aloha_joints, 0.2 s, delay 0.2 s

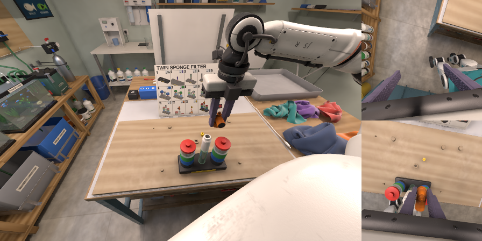R joints 122 70 -104 124 -73 97 77, 351 -299 1071, 1 -1 -100, -39 -92 0, 29. L joints 28 101 9 137 -54 106 -129, 231 335 1129, 0 0 -100, 0 -100 0, 128. Torso joints 402. Base. Head -29 44. Camera 142 -39 1375, 63 -34 -70, -48 -88 0
[0.485, 1.770, 0.162, 2.396, -0.950, 1.854, -2.260, 1.00, 2.124, 1.221, -1.822, 2.170, -1.278, 1.691, 1.340, 0.23, 0.402, 0.000, 0.000, 0.000, -0.501, 0.769]

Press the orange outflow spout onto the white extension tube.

[0.481, 1.773, 0.165, 2.396, -0.948, 1.850, -2.261, 1.00, 2.128, 1.099, -1.766, 2.262, -1.187, 1.648, 1.549, 0.00, 0.402, 0.000, 0.000, 0.000, -0.500, 0.769]
